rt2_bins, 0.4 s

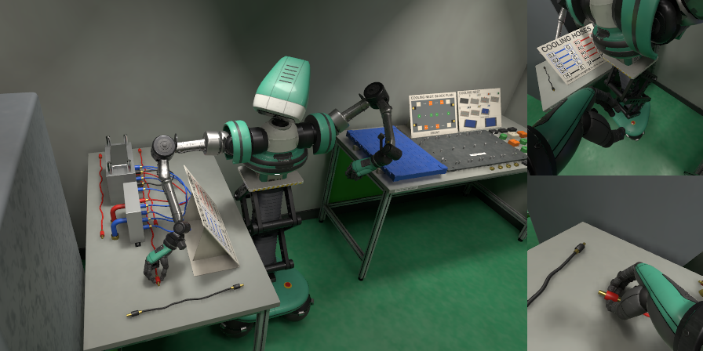R 351 -611 867, 31 -7 -95, -2 -100 7, 14, tips 15 31 124, 24 59 125, 6 60 125, -10 40 59, -21 40 53. L 254 291 1143, -35 20 -92, 32 94 9, 29, tips 15 -25 124, 24 -69 125, 7 -68 125, -10 -40 66, -21 -39 60. Base. Camera 1444 -670 2093, -76 33 -56, 35 93 8

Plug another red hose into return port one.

0 136 125 139 131 128 130 255 128 128 128 128 128 128 128 128 128 127 129 127 128 129 126 128 128 128 128 128 128 177 128 128 128 128 128 128 128 128 128 128 128 128 128 128 128 128 128 128
